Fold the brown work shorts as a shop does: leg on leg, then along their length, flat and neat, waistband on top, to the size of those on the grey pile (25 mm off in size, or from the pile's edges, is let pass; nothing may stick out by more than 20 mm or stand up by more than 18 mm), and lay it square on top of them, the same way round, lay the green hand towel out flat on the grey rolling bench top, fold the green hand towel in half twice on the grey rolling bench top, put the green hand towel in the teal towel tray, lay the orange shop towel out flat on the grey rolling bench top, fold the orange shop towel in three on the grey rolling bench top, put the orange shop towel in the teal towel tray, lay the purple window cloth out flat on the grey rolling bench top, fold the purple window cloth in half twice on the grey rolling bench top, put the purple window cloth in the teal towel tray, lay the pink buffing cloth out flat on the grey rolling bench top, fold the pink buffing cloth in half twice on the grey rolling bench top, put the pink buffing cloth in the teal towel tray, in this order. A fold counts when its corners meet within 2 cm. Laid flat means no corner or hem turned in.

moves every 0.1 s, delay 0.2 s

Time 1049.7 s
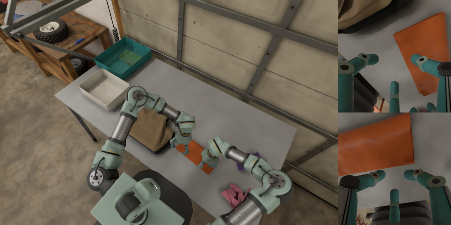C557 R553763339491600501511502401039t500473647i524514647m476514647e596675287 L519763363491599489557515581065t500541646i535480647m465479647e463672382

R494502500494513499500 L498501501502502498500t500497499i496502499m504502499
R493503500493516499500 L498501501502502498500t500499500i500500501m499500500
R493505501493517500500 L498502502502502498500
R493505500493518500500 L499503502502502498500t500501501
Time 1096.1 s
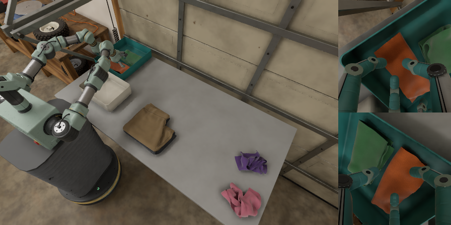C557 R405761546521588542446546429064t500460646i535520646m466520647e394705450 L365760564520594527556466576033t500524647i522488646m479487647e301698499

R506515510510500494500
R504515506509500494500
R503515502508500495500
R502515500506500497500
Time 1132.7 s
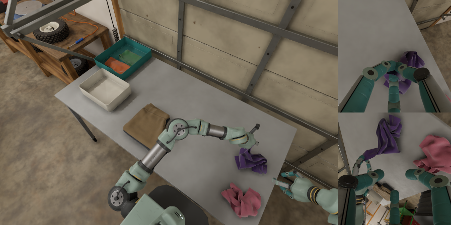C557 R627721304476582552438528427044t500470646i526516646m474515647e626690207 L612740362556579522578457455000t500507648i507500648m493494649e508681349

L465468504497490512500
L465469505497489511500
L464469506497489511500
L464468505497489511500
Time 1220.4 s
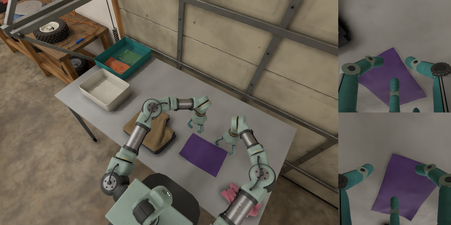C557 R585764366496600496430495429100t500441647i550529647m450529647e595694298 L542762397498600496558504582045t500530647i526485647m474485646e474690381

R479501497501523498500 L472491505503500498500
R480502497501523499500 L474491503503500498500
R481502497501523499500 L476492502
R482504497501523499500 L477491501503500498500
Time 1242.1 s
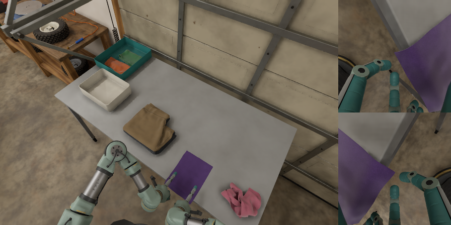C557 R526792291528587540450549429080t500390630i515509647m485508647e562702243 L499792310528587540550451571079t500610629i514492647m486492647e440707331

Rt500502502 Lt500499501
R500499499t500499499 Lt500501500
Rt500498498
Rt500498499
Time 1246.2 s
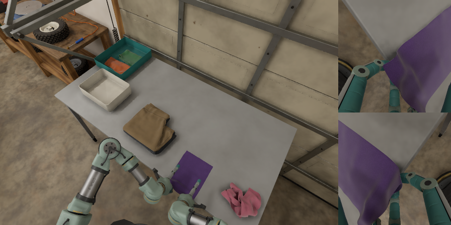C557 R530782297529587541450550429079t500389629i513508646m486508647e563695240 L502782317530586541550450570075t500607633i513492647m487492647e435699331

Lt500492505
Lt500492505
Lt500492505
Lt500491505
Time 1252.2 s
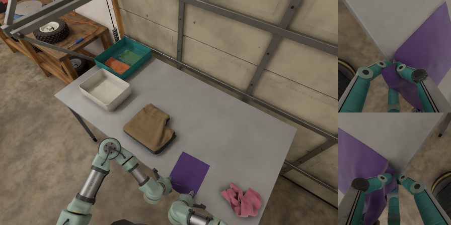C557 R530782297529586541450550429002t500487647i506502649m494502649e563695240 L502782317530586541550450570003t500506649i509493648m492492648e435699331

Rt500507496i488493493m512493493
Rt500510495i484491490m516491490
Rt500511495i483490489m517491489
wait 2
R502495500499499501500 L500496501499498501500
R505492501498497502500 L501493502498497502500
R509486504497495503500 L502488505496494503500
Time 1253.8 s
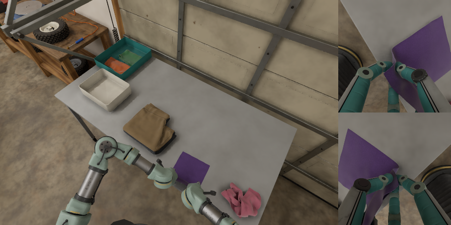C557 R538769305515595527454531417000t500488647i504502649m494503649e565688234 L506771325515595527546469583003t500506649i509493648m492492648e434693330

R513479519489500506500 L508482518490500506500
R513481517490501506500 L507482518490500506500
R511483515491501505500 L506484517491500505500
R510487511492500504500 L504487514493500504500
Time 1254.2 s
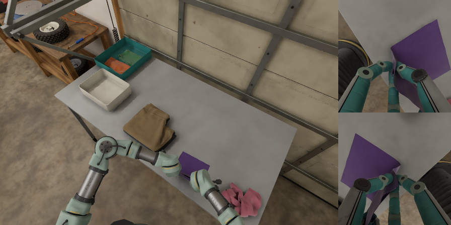C557 R542762312507599514452516414000t500488647i504502649m494503649e560687239 L509765331508599514548484586003t500506649i509493648m492492648e436692329

R507490508494500503500 L503492510495500504500
R504494504 L501495505497500503500
R503497500
hold
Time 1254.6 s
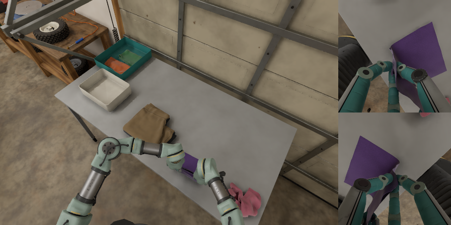C557 R544758316502600507451507413000t500488647i504503649m494503649e556687244 L511761335503600506549493587003t500506649i509493648m492492648e439691327

L497500500
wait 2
R500500499
R500501499499501500500 L498501501500499501500
R499501500498501500500 L498501500
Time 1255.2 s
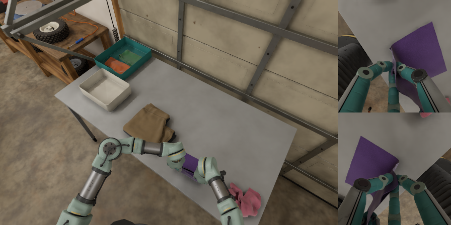C557 R545758316502600507451507413000t500488647i504503649m494503649e556687244 L512761335503600506549494587003t500506649i509493648m492492648e440691327

R499500500
L498500499
hold
hold
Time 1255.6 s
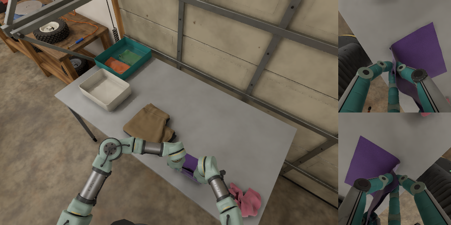C557 R544758317502600505451505413000t500488647i504503649m494503649e555687245 L512761335503600505548494587003t500506649i509493648m492492648e440691327

hold
R499499497
R498500497 L498499498 B502500500
R497499496 L496499496 B503500500
R497499495 L496500495 B505500500
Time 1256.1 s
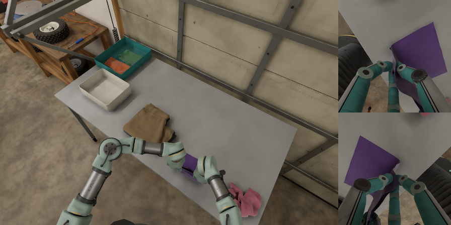C557 R544758317502600505451505413000t500488647i504503649m494503649e555687245 L511761335502600505548494587003t500506649i509493648m492492648e440691327

R497499493 L495500494 B506500500
R495499492 L494499493 B508500500
R494499491 L493499492 B509500500
R493499490 L492499491 B510500500
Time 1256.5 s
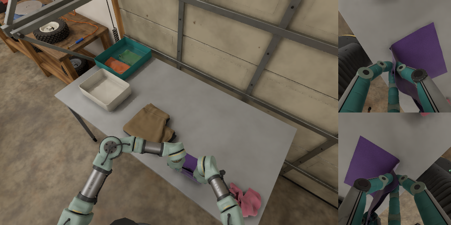C557 R544758317502600505451505413000t500488647i504503649m494503649e558686246 L511761335502600505548494587003t500506649i509493648m492492648e440691330

R493499489 L492499490 B511500500
R492499488 L491498488 B512500500
R491498487 L491498487 B513499500
R491498486 L490499487 B514499500
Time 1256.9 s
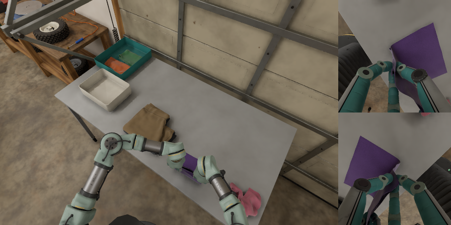C557 R544758317502600505451505413000t500488647i504503649m494503649e562685247 L511761335502600506548494587003t500506649i509493648m492492648e440690334

R490498485e502495495 L490499486 B515500500
R490499485 L489499485 B516500500
R488499485 L488498485 B516500500
R488499484 L487498485 B517500500
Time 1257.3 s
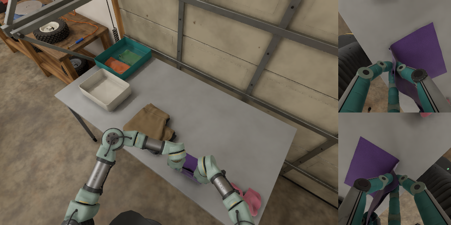C557 R544758317502600505451506413000t500488647i504503649m494503649e567683250 L512762335502600506548494587003t500506649i509493648m492492648e441690339

R488498483 L488498484 B517500500
R488498483 L487499483 B518499500
R488499483 L487500483 B518499500
R488499482 L487499483 B518500500
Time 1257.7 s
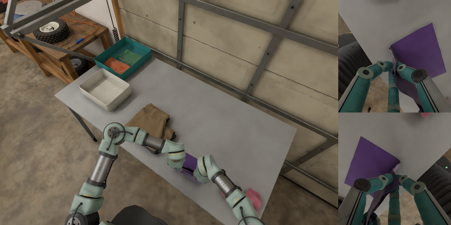C557 R544758317502600505451506413000t500488647i504503649m494503649e571682252 L512761335503600506548494587003t500506649i509493648m492492648e442689344

R488499482 L488499483 B518500500
R487498483 L487498483 B518500500
R488498483 L487499483 B517500500
R489499483 L488499484 B517500499
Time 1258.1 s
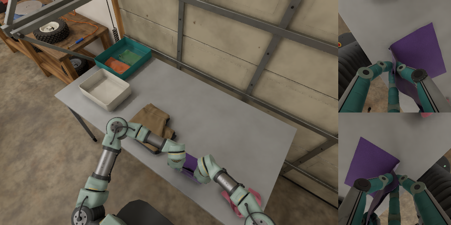C557 R545758317502600505451506413000t500488647i504503649m494503649e578680256 L512761335503600506548494587003t500506649i509493648m492492648e445688352

R488499483 L488499484 B517499499
R489499484 L488498485 B516499500
R489499485 L489499485 B515500500
R489498485 L489498486 B515500500
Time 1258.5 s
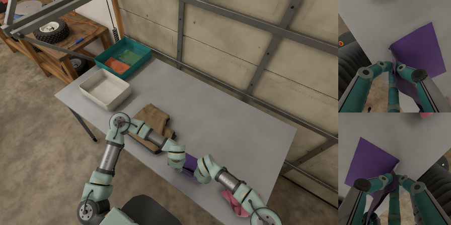C557 R545758317502600505451506413000t500488647i504503649m494503649e582680258 L512761335503600506548494587003t500506649i509493648m492492648e447688357

R489498486 L489499487 B514500500
R491499487 L490499488 B513500500
R492499488 L491499488 B512500500
R492498489 L492499489 B511500500
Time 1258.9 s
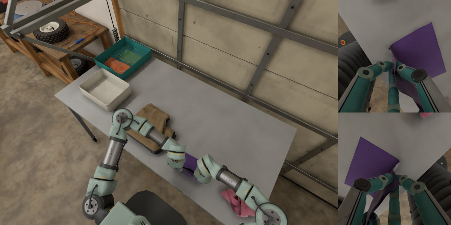C557 R545758317502600505451505413000t500488647i504503649m494503649e586679262 L512761335503600506548494587003t500506649i509493648m492492648e449688362

R493498490 L492499490 B510500500
R494499490 L493499491 B509500500
R495499492 L494499493 B508500500
R496499493 L495499494 B506500500
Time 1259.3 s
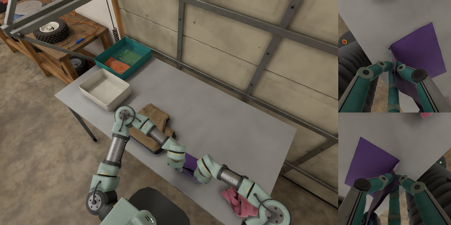C557 R545758317502600505451505413000t500488647i504503649m494503649e589678265 L512761335502600506548494587003t500506649i509493648m492492648e451687366

R496498495 L496499495 B504500500
R497498496 L497499496 B503499500
R498498496 L498498497
R499499497
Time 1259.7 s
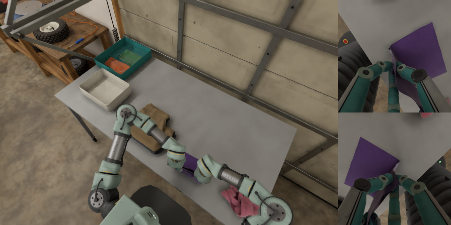C557 R545758317502600505451505413000t500488647i504503649m494503649e591678267 L512761335502600505548494587003t500506649i509493648m492492648e453687368

L499499499
hold
hold
hold
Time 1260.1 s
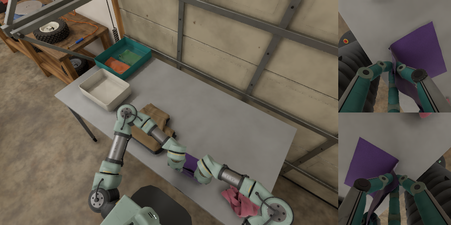C557 R545758317502600505451505413000t500488647i504503649m494503649e591678267 L512761335502600505548494587003t500506649i509493648m492492648e453687368

hold
R501499502498500501500 L503499502498500501500
R502499506496500503500 L506500504495500502500
R503500512492500505500 L510502509492500504500
R504502516490500506500 L512503513489500506500
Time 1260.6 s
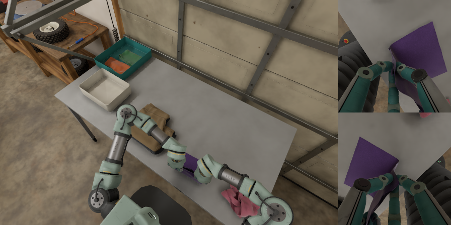C557 R545758317502600504451504413000t500488647i504503649m494503649e591678267 L513761335502600504548495587003t500506649i509493648m492492648e453687368

R505504520487499506500 L513504516487500507500
R507505521487499507500 L512506517486501508500
R509508521487500507500 L511508517487501507500
R510511520489500507500 L511510516489500506500
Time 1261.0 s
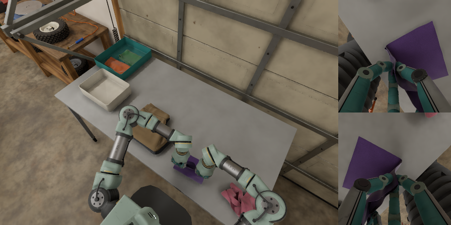C557 R547759323494599490451489413000t500488647i504502649m494502649e589681272 L517763340494599490548512587003t500506649i509493648m493492647e454691369

R511515519489500506500 L511510515490500506500
R511516518490500506500 L509511514490500506500
R510518517490500506500 L508512514490500506500
R509519517490500506500 L507513514490500505500
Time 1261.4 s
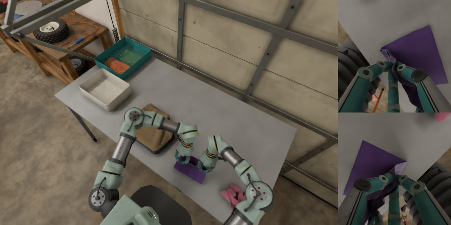C557 R551765331485595473453469417000t500488647i504502649m494502649e583690283 L521767346485595474547530583003t500506649i509493648m493492647e461697369

R507518515491500505500 L507514512491500505500
R506516512492500504500 L506514510492500505500
R505513508494500503500 L504511507494500504500
R503509505495500503500 L502508504495500503500
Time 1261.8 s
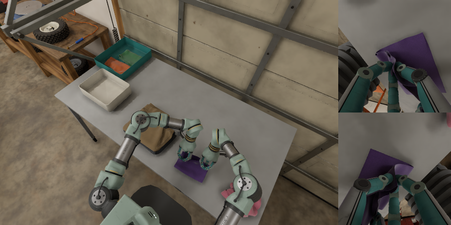C557 R554772337478590462456456422000t500488647i504502649m494502649e577698292 L523773351479590462544544578003t500506649i509493648m493492647e467703368

R501505502 L500503502
hold
hold
hold
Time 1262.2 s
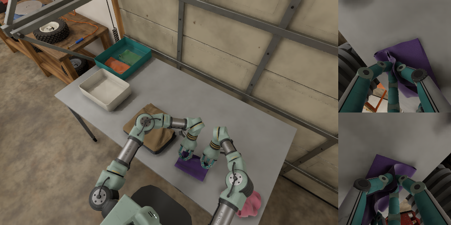C557 R554774339476587458457451424000t500488647i504502649m494502649e573703295 L524775352476588458543548576003t500506649i509493648m493492647e470705367

hold
R500498498 L500499499
R501498497
hold
hold
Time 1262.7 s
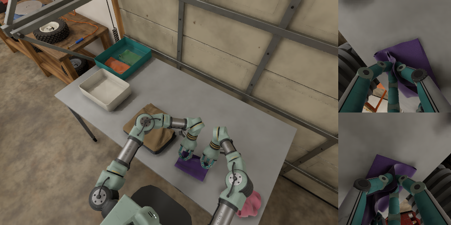C557 R555774339476587458457452424000t500488647i504502649m494502649e573702295 L524775352476588458543548576003t500506649i509493648m493492647e470705367

R499499498
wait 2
R500500499 L500500499
R501501501499500500500 L500501500499500501500
R502503502 L501503501498500501500
R503503503498500501500 L501503501498500501500
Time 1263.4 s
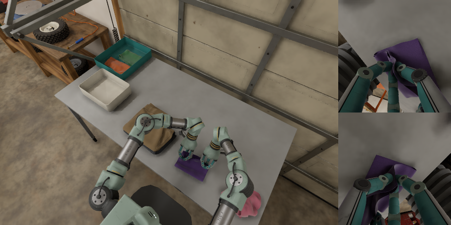C557 R555774339476588458457452424000t500488647i504502649m494502649e573703295 L524775352476588458543548576003t500506649i509493648m493492647e470706367

R504505503 L501504502498500501500
R503506503498500502500 L501504501498500502500
R503506502 L501505501
R502505502498500501500 L501505501498500501500
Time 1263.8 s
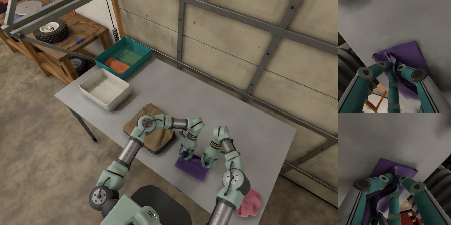C557 R556776340475586456457450425000t500488647i504502649m494502649e570706298 L525777353475586456542551575003t500506649i509493648m493492647e473708366

R501504501 L500504501
R501503501e491515507 L499503501
hold
hold
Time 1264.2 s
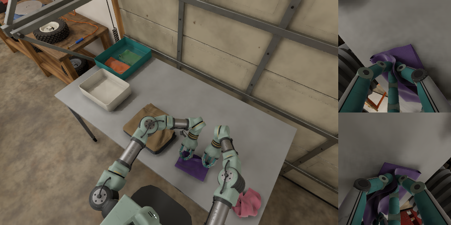C557 R557778342474585454458447426000t500488647i504502649m494502649e567710300 L525779354474585454541553574003t500506649i509493648m493492647e474709365

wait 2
R499499497
hold
Rt500509495i487493491m515493490 Lt500487493i489508493m510509493
R499498497t500501498i498499496m504499495 L499497499t500499496i497503496m501504497
R499497497501499500500t500492499i511507498m491507497 L499497500501500500500t500512497i507497498m491499499
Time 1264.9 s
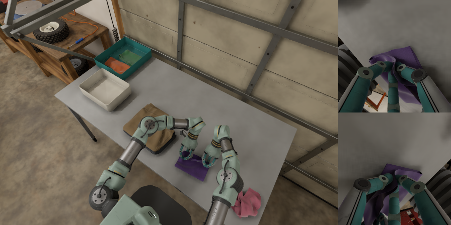C557 R557779342474585454458447426000t500488647i504502648m494502649e567711300 L525779354474585454542553574003t500506649i509493648m493492647e474709365

R499497496t500489500i515509499m486509498 L499497500t500516498i511495499m488496500
R498497496501500499500t500490501i515509500m486509500 L499497500502500499500t500516498i512494500m487495500
R498497496501500499500m491505501 L500496500t500508500i507496501m493496501
R499496496502500499500t500499500i504502500 L500496500502500499500t500502500
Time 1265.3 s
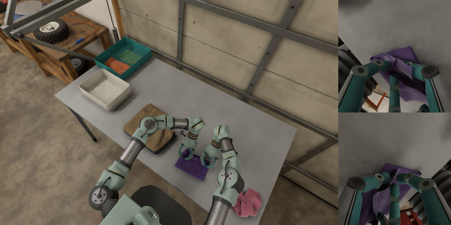C557 R557778342475585455458448425024t500478647i516509647m484509646e568710300 L525779355474585455542552574025t500521647i517490646m483490646e474709365

hold
L499498499
R499499497
hold
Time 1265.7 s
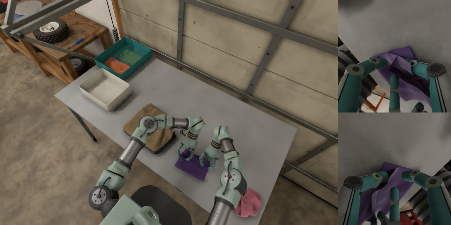C557 R557778341475586456458450424030t500477647i520511647m480511647e570708299 L525778355475586456542551575031t500523647i520488647m480488647e473708366

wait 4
R499499497
hold
hold
hold
R499498499501500499500 L500499500501500499500
R500498501502500499500 L501499501502500499500
R502498503503500498500 L502498504503500498500
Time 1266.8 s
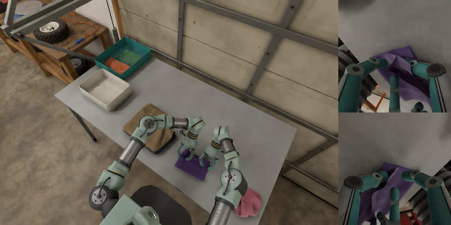C557 R557778341475586456458450424030t500477647i520511647m480511647e570708298 L525778355475586456542551575031t500523647i520488647m480488647e473708366

R504498505504500498500 L504498506504500498500
R504497506504500497500 L505497509505500497500
R504497506505500497500 L506497510505500497500
R505497506505500497500 L506498510505500496500
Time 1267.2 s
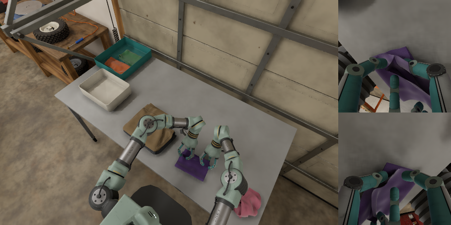C557 R558778343477589459457454423030t500477647i520511647m480511647e570708298 L526778358477588459543547577031t500523647i520488647m480488647e473707365

R506497507506500497500 L506498510506500496500
R506497507507500496500 L507498511507500496500
R506495507508500495500 L507496511508500496500
R505492506509500495500 L507493509509500495500
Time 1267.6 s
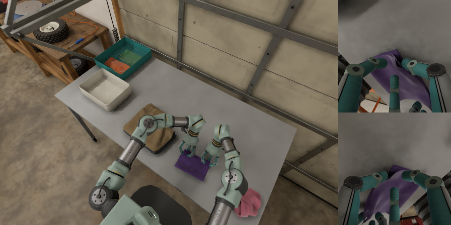C557 R560777347481592465455460420030t500477647i520511647m480511647e570706298 L529778362481592465545539580031t500523647i520488647m480488647e473706365

R504487505510500495500 L505488507510500494500
R502482502511500494500 L502483505512500493500
R501477498513500493500 L499478502512500493500
R499474495513500493500 L497474500513500493500
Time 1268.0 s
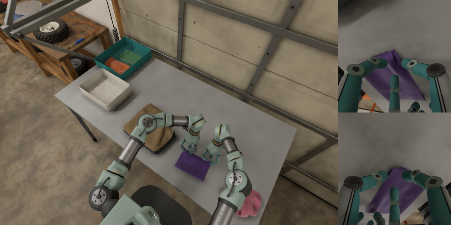C557 R563774350487596476453472416030t500477647i520511647m480511647e575701294 L532775366487596476547527584031t500523647i520488647m480488647e471702366

R498472493512500493500 L497473498511500493500
R498476493509500495500 L497476497509500494500
R498482494506500496500 L497481497506500496500
R499490496 L498488498
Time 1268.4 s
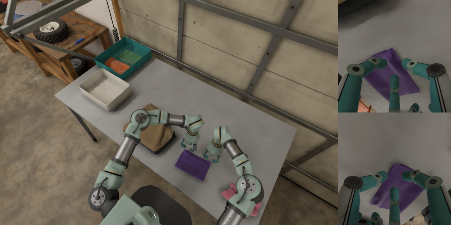C557 R563765349495600491452490413030t500477647i520511647m480511647e582692286 L531767367495600491549510587031t500523647i520488647m480488647e464694367

hold
R499498499501500500500
hold
L499499498501500500500
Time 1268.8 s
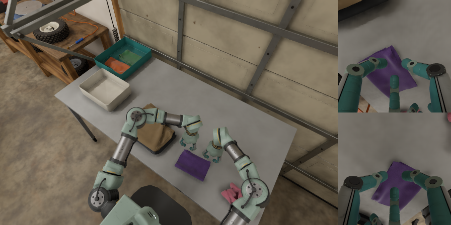C557 R563762348498600495452495413030t500477647i520511647m480511647e582690284 L531763367498600495549505587031t500523647i520488647m480488647e462692367

hold
hold
hold
hold
